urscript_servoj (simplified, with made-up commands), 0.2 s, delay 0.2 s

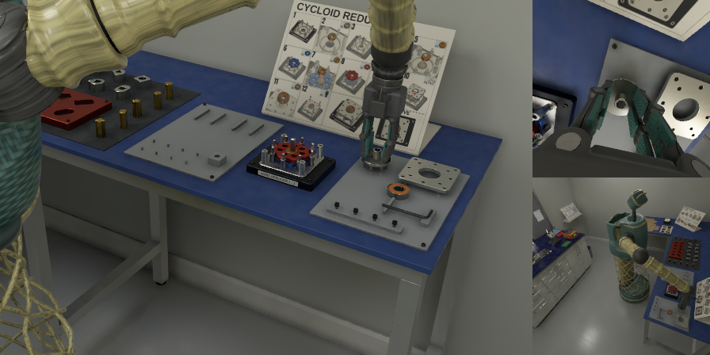R joints 119 34 27 88 -57 -50 10, 821 -353 46, 0 0 -100, 30 -95 0, 34. Torso joints 705. Base. Camera -329 -1062 722, 64 58 -50, 69 -72 5
servoj([2.0809, 0.5995, 0.4664, 1.5415, -0.9880, -0.8719, 0.1808])
rq_move(177)
set_torso([0.705])
set_base([0.000, 0.000, 0.0000])

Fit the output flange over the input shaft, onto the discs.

servoj([2.0791, 0.5992, 0.4664, 1.5407, -0.9879, -0.8701, 0.1806])
rq_move(254)
set_base([0.000, 0.000, -0.0001])
